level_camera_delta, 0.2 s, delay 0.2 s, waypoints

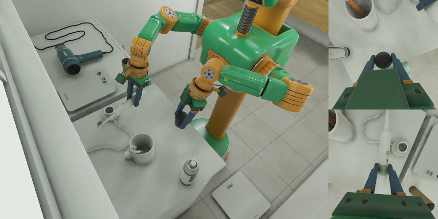R -104 588 464, -19 98 -11, -76 -7 65, 27. L 72 581 378, -30 95 -8, -28 -1 96, 47. Camera 681, 2 81 59, 100 -3 0

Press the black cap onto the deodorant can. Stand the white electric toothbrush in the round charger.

R468439498487528545473 L506421455499487500490
